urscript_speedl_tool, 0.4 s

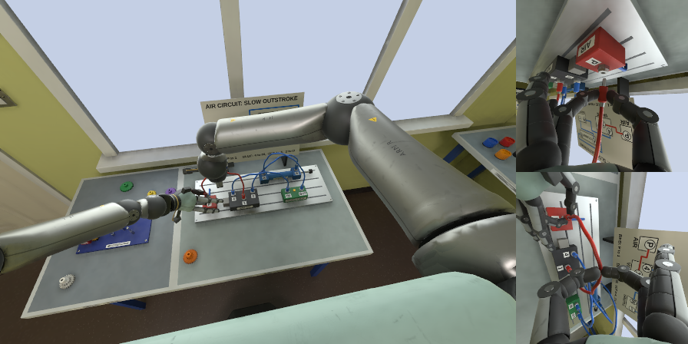R -146 589 468, -14 82 56, -20 -57 79, 0, tips 0 -11 130, 23 87 141, 0 7 132, -23 82 143. L -218 735 455, 48 65 59, -77 0 63, 7, tips 0 14 144, 23 -81 144, 0 -10 146, -23 -78 145. Base. Camera 838, 0 79 62, 100 0 0

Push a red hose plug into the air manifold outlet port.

speedl(in_tool([0.001, 0.001, 0.000, 0.00, 0.00, 0.00]), a=5) # right
rq_move(254) # right
set_thumb([0.000, 0.000, 0.000]) # right
set_index([0.000, 0.000, 0.000]) # right
set_middle([0.000, 0.000, 0.000]) # right
set_ring([0.000, 0.000, 0.000]) # right
speedl(in_tool([0.003, -0.002, 0.014, 0.05, -0.09, -0.02]), a=5) # left
rq_move(255) # left
set_thumb([0.000, 0.000, 0.000]) # left
set_index([0.000, 0.000, 0.000]) # left
set_middle([0.000, 0.000, 0.000]) # left
set_ring([0.000, 0.000, 0.000]) # left
set_base([0.000, 0.000, 0.000])
